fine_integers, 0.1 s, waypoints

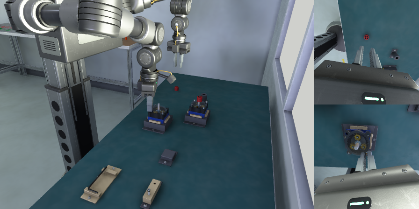R 451 -77 87, 0 0 -100, 40 -92 0, 7. L 388 304 147, 0 0 -100, 100 -3 0, 20. Base. Camera 864 -739 515, -44 77 -47, 86 50 1
45142,-7661,8741,-30735,-6456,-36,714,38756,30409,14652,22549,21850,12,1968,0,0,0

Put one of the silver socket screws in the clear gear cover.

45076,-7707,8828,-30507,-7458,-32,2114,38734,30318,14674,22585,21867,-22,1968,-2,0,-1
